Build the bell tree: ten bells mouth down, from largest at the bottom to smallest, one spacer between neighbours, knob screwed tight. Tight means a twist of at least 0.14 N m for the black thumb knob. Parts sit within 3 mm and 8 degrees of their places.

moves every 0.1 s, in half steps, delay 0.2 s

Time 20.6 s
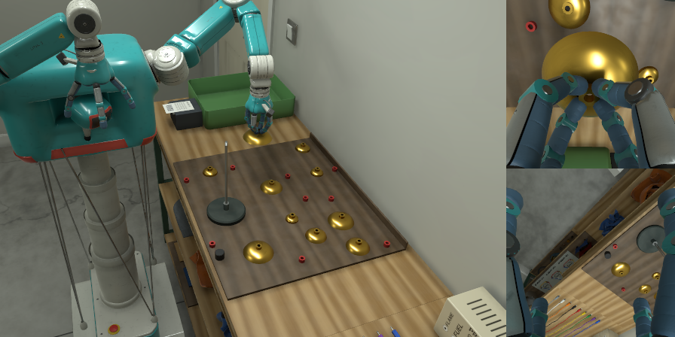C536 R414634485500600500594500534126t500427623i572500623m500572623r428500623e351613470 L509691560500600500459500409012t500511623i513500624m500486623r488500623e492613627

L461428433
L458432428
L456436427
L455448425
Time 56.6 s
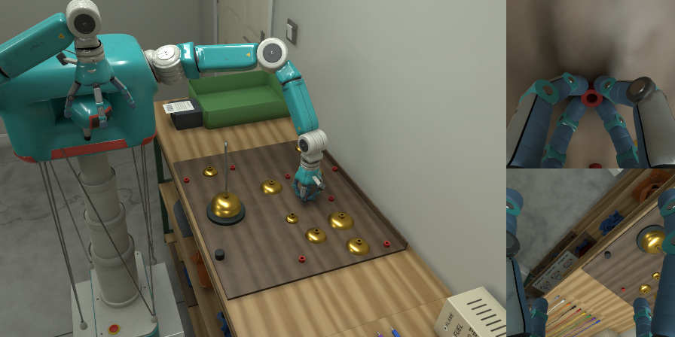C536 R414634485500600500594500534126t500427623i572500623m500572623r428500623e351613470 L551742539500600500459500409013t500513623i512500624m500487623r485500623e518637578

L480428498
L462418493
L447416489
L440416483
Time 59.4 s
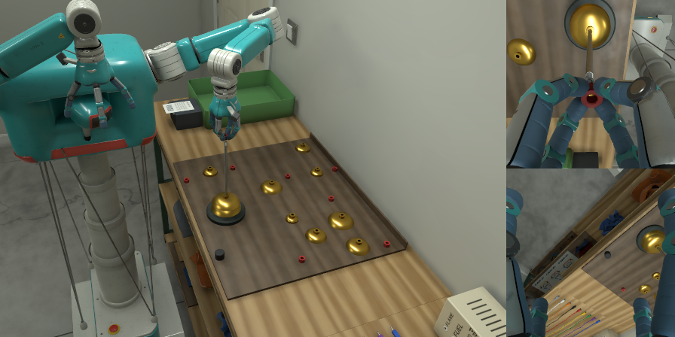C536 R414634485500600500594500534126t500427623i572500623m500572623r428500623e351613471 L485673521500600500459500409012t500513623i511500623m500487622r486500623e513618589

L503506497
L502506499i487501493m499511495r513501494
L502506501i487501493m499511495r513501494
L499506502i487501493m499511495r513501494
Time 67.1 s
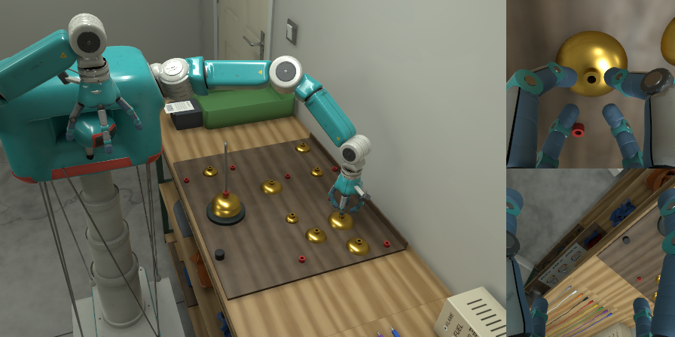C536 R423634461500600500594500534126t500427623i572500623m500572623r428500623e360613447 L578731513500600500459500409035t500524623i524500623m500476623r475500623e527639551

hold
hold
L498520499
L498540501
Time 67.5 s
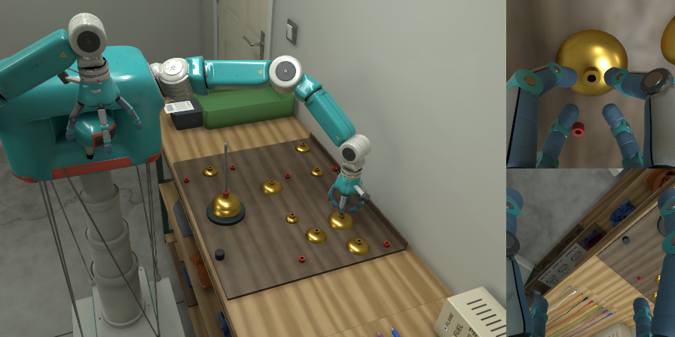C536 R423634462500600500594500534126t500427623i572500623m500572623r428500623e360613447 L577731514500600500459500409035t500524623i524500623m500476623r475500623e527639551

R499498502 L498536501
L499518502
L498506499
hold
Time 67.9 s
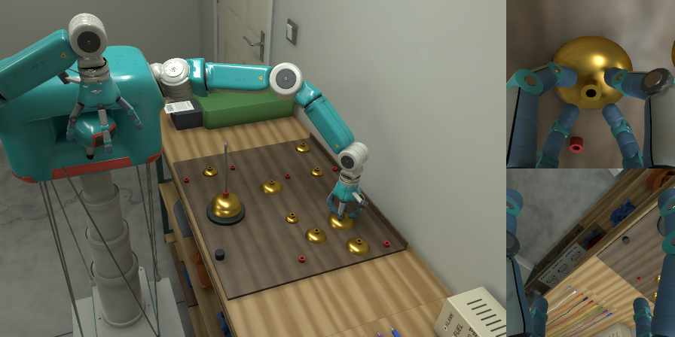C536 R423635462500600500594500534126t500427623i572500623m500572623r428500623e359613447 L577738514500600500459500409035t500524623i524500623m500476623r475500623e527644549

hold
hold
L499498502t500495500i495500500m500504500r505500500
hold
L499498502t500495500i495500500m500504500r506500500
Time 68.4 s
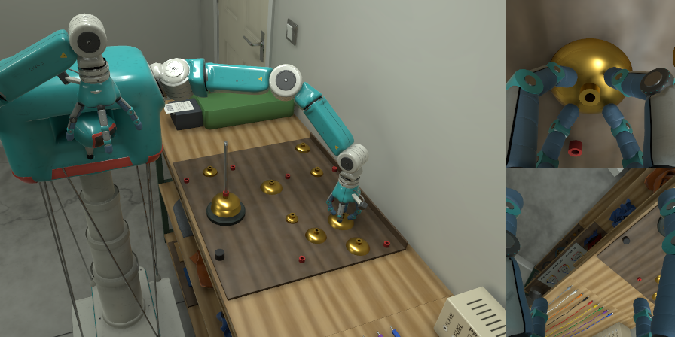C536 R423635462500600500594500534126t500427623i572500623m500572623r428500623e359613447 L577739514500600500459500409035t500524623i524500623m500476623r476500623e527644548

Lt500495500i495500500m500505500r506500500
L499498502t500495500i495500500r506500500
L501500502t500495500i495500500m500505500r506500500
Lt500495500i495500500m500505500r506500500
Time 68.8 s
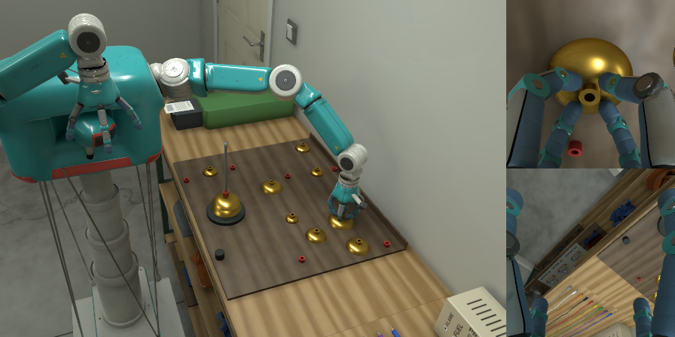C536 R422635462500600500594500534126t500427623i572500623m500572623r428500623e359613447 L577739514500600500459500409023t500517623i518500623m500481623r482500624e527645548

L499502502t500495500i495500500m500505500r506500500
Lt500500499i499500499m500505500r507500499
Lm500501500r507500499
L499500502t500494497i493500497m500505497r506500497
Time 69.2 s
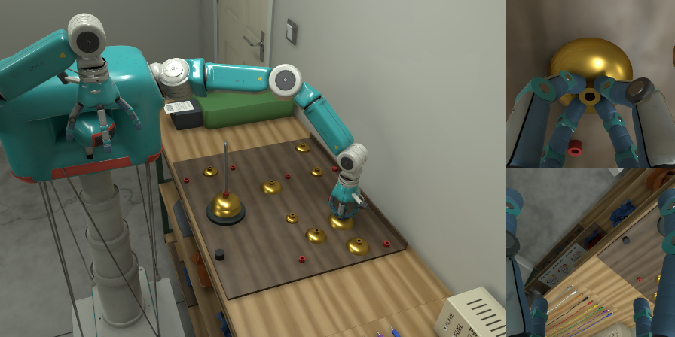C536 R422634462500600500594500534126t500427623i572500623m500572623r428500623e359613447 L577738514500600500459500409015t500513624i515500624m500485624r486500624e527645548

L501496502t500490496i487500494m500510494r510500494
L502482501500500500500t500488495i483500492m500515492r514500491
L496462499r514500492
L485438494m500514493
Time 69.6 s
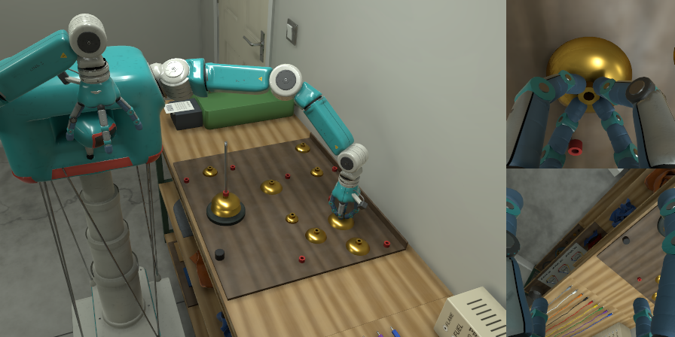C536 R423635462500600500594500534126t500427623i572500623m500572623r428500623e359613447 L577738514500600500459500409012t500512623i514500623m500486623r488500623e527644549

L473424486
L456420473
L441422465
L435422459
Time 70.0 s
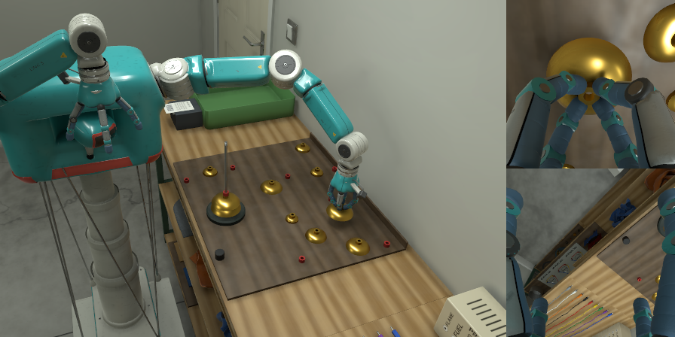C536 R423635462500600500594500534126t500427623i572500623m500572623r428500623e359613447 L573725511500600500459500409012t500512623i514500623m500487623r489500623e527636553

L437424459
L437426459
L437426459
L435424459e494476500
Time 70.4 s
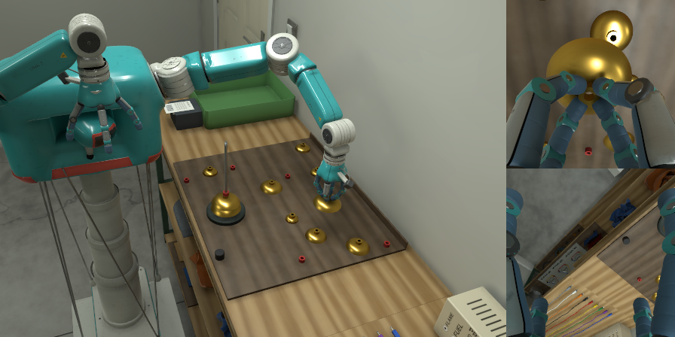C536 R423635462500600500594500534126t500427623i572500623m500572623r428500623e359613447 L559710503500600500459500409012t500512623i514500623m500487623r489500623e525628559

L433424458i484499492m500513493r513499493e493474494
L432424460
L436426461
L436426461
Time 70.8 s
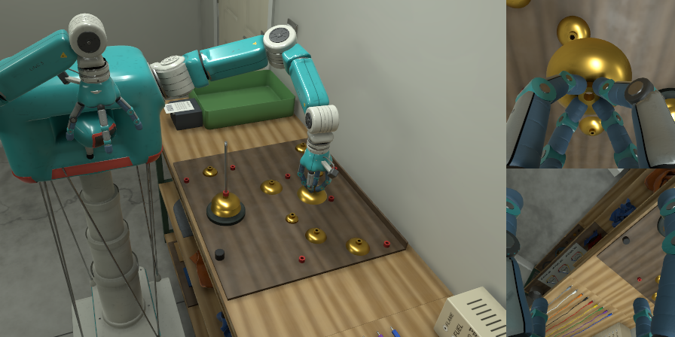C536 R423634462500600500594500534126t500427623i572500623m500572623r428500623e359613447 L545694493500600500459500409012t500512623i514500623m500487623r489500623e524622560

L433426458
L429430457i484499492m499513494r512499494
L425436456
L423444455i484499492m499513494r512499494e487472457
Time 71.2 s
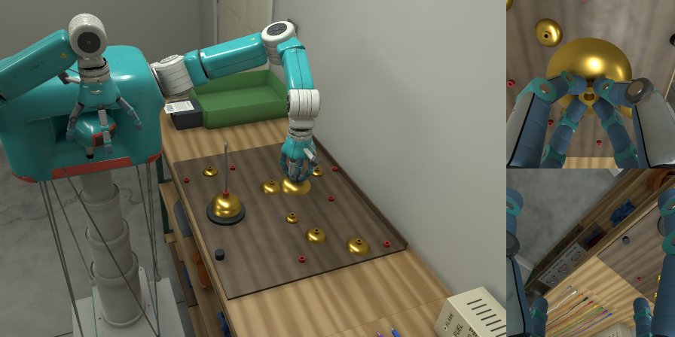C536 R423635462500600500594500534126t500427623i572500623m500572623r428500623e359613447 L531679484500600500459500409012t500512623i514500623m500487623r489500623e522618557

L424450453t500489494i484499491m499513493r513499493e485470452
L431462458i484499491m499513493r513499493
L440474462i484499491m499513493r513499493
L454486472i484499491m499512493r513498493
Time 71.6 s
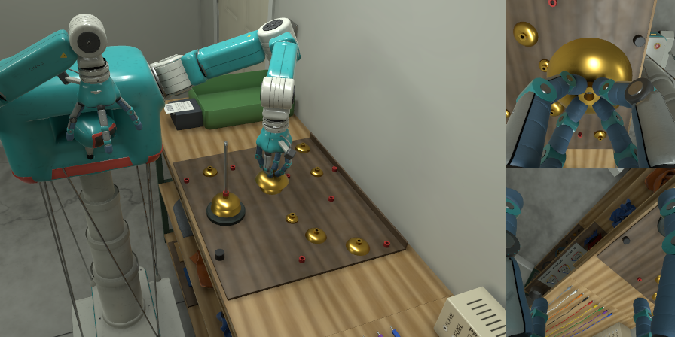C536 R422635462500600500594500534126t500427623i572500623m500572623r428500623e359613447 L515668474500600500459500409012t500512623i514500624m500487623r488500623e520612548

L466492480i484498491m499512493r513498493
L482494491499500502500i484498492m499512494r513498494
Li484498491m499512494r512498493
L499496502i484498491m499512494r512498493
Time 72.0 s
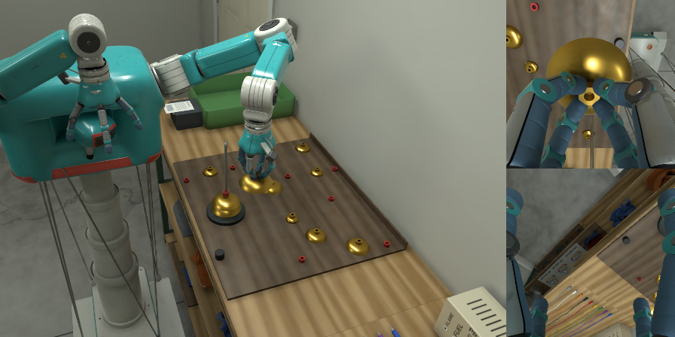C536 R423635462500600500594500534126t500427623i572500623m500572623r428500623e359613447 L506666468500600500459500409012t500512623i514500623m500487623r488500623e518610540

Li484498491m499512494r512498493
Li484498491m499512494r512498494
Li484498491m498512494r512498494 B493500500
Li484498491m498512494r512498494 B480500500
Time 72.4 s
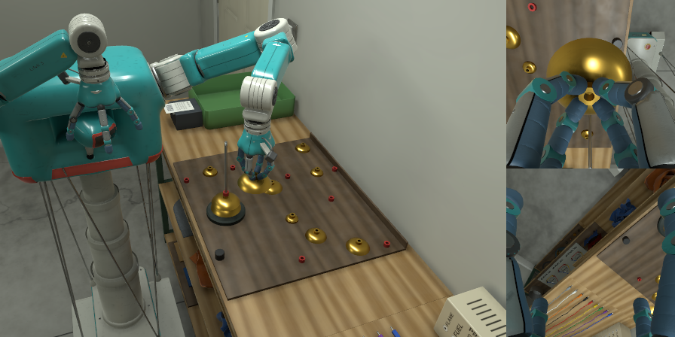C536 R423635462500600500594500534126t500427623i572500623m500572623r428500623e359613447 L506666468499600500459500409012t500512623i514500623m500486623r488500623e518610539

Li484498491m498512494r512498494 B468500500
Li484498491m498512494r512498494 B457500501
Li484498492m498512495r513498494 B447500502
Li484498492m498512495r513498494 B441500502
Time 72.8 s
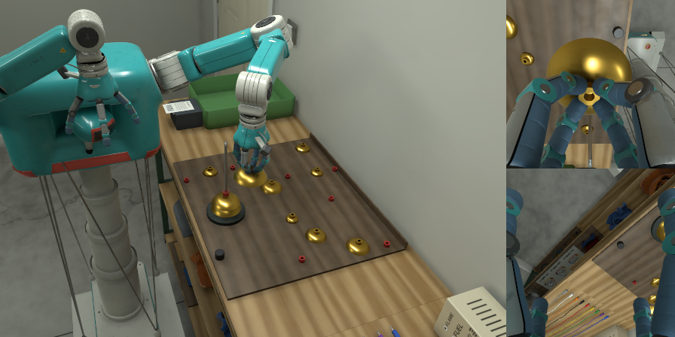C536 R419634471500600500594500534126t500427623i572500623m500572623r428500623e357613454 L502666477499600500459500409012t500512623i513500623m500486623r488500623e515610547

Li484498491m498512494r513498493 B439500502
Li484498491m498513493r512498493 B440499502
Li484498491m498513493r512498493 B445499502
Li484498491m498512494r512498493 B453500501
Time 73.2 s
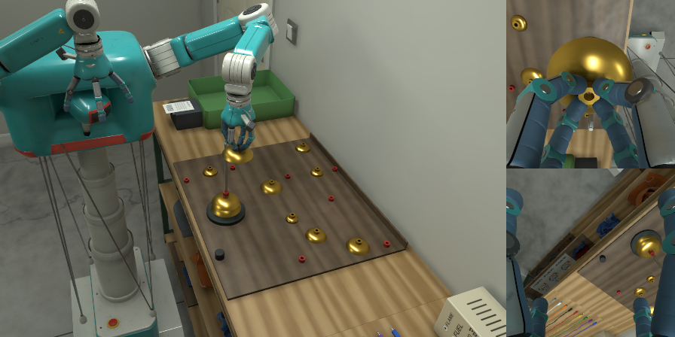C536 R410634495500600500594500534126t500427623i572500623m500572623r428500623e348613477 L493666501499600500459500409012t500512623i514500624m500486623r488500623e507610570

Li484498491m498512494r512498494 B463500500
Li484498491m498512494r512498494 B476500500
Li484498491m498512494r512498494
Li484498492m498512494r513498494
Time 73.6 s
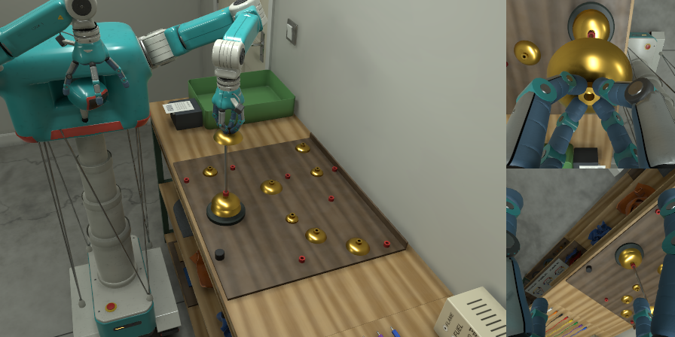C536 R404634513500600500594500534126t500427623i572500623m500572623r428500623e342613496 L487666519499600500459499409012t500512623i514500623m500487623r488500623e500610589

Li484498492m498512494r513497494
Li484498492m498513494r513497494
Li484497491m498513494r513497493
Li484497491m498513494r513497493
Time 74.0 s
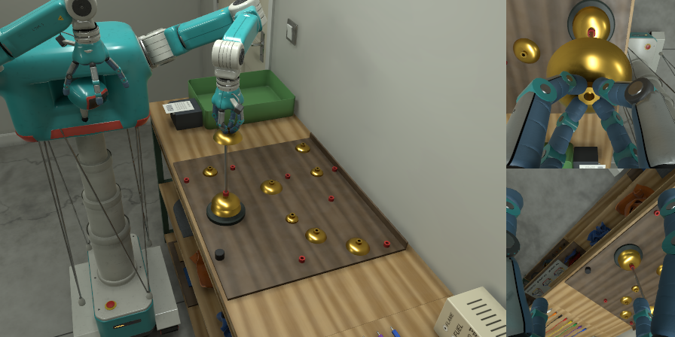C536 R404635513500600500594500534126t500427623i572500623m500572623r428500623e341613499 L487666520499600500459500409012t500512623i514500624m500487623r488500624e499610592

Li484497491m498513493r513497493
Li484497491m498513493r513497493
Li484497491m498513493r513497493
Lt499489494i484497491m498512493r512497493
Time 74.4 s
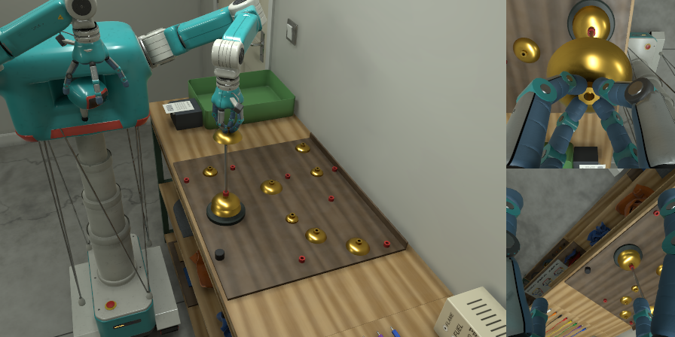C536 R404635513500600500594500534126t500427623i572500623m500572623r428500623e341613499 L487666520499600500459500409012t500512623i514500624m500487623r488500624e499610592

L499500504t499489494i484497491m497512494r512497493
L497516503t499489494i484497492m497512494r512497494
R499498502 L494528507t499489494i485497492m497513494r512497494
L494526507i485497491m497513493r513497493
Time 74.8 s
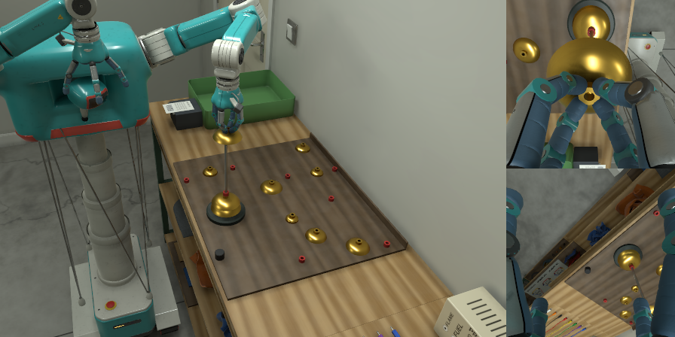C536 R404635514500600500594500534126t500427623i572500623m500572623r428500623e341613499 L487667520499600500459500409012t500512623i514500623m500487623r488500623e499610592

L494520507499502498500t499489494i484497491m497513493r513497493
L495508503t499489494i485497491m497513493r513497493
L498500501500500500500t499489494i485497492m497512494r513497493
Lt499489494i485497492m497512494r513497493
